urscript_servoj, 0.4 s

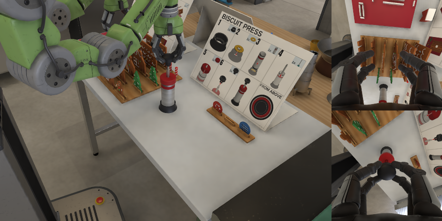R joints -31 3 57 58 104 165 154, 474 41 221, 0 -1 -100, 95 -30 0, 19, tips 20 -17 145, 18 18 145, -18 19 145, -18 -20 145. L joints 31 -29 77 64 60 -148 -135, 397 383 184, 0 0 -100, 97 26 0, 57, tips 19 37 147, 18 -36 146, -18 -36 147, -18 37 146. Torso joints 816. Base. Camera 116 -767 735, 30 70 -65, 92 -40 0
servoj([-0.5484, 0.0553, 0.9881, 1.0201, 1.8229, 2.8763, 2.6809]) # right
rq_move(216) # right
set_thumb([0.020, -0.017, 0.145]) # right
set_index([0.018, 0.018, 0.145]) # right
set_middle([-0.018, 0.019, 0.145]) # right
set_ring([-0.018, -0.020, 0.145]) # right
servoj([0.5334, -0.5017, 1.3507, 1.1224, 1.0558, -2.5847, -2.3575]) # left
rq_move(140) # left
set_thumb([0.019, 0.037, 0.147]) # left
set_index([0.018, -0.036, 0.146]) # left
set_middle([-0.018, -0.036, 0.147]) # left
set_ring([-0.018, 0.037, 0.146]) # left
set_torso([0.816])
set_base([0.000, 0.000, 0.0000])

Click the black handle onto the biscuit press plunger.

servoj([-0.5470, 0.0658, 0.9043, 1.0851, 1.8552, 2.8420, 2.7119]) # right
rq_move(247) # right
set_thumb([0.017, 0.006, 0.134]) # right
set_index([0.021, -0.018, 0.125]) # right
set_middle([-0.015, -0.017, 0.125]) # right
set_ring([-0.015, 0.018, 0.124]) # right
set_thumb([0.018, 0.037, 0.146]) # left
set_index([0.018, -0.037, 0.146]) # left
set_ring([-0.018, 0.037, 0.147]) # left
